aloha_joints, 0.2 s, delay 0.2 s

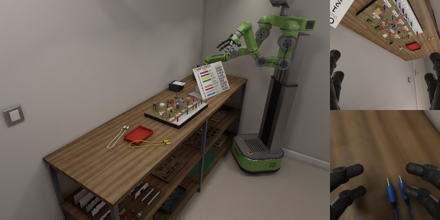R joints 37 25 33 16 64 -72 27, 643 -427 30, 59 31 -74, 48 -88 1, 57, tips 18 -37 138, 18 37 137, -18 33 136, -18 -37 137. L joints -20 -4 86 73 38 -148 -17, 556 122 474, 70 12 -71, -18 98 0, 126, tips 18 74 147, 18 -74 147, -18 -74 146, -18 74 147. Torso joints 819. Base. Camera 1211 1965 921, -8 -88 -47, -100 10 0
[-0.342, -0.073, 1.504, 1.278, 0.655, -2.575, -0.300, 1.00, 0.018, 0.074, 0.147, 0.018, -0.074, 0.147, -0.018, -0.074, 0.146, -0.018, 0.074, 0.147, 0.641, 0.440, 0.570, 0.280, 1.116, -1.258, 0.469, 0.46, 0.018, -0.037, 0.138, 0.018, 0.037, 0.137, -0.018, 0.033, 0.136, -0.018, -0.037, 0.137, 0.819, 0.000, 0.000, 0.000]

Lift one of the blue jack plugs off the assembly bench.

[-0.340, -0.074, 1.520, 1.270, 0.665, -2.588, -0.293, 1.00, 0.018, 0.074, 0.146, 0.018, -0.074, 0.146, -0.018, -0.074, 0.147, -0.018, 0.074, 0.146, 0.649, 0.527, 0.487, 0.260, 1.118, -1.251, 0.452, 0.46, 0.018, -0.037, 0.138, 0.018, 0.037, 0.138, -0.018, 0.038, 0.137, -0.018, -0.037, 0.138, 0.816, 0.000, 0.000, 0.000]
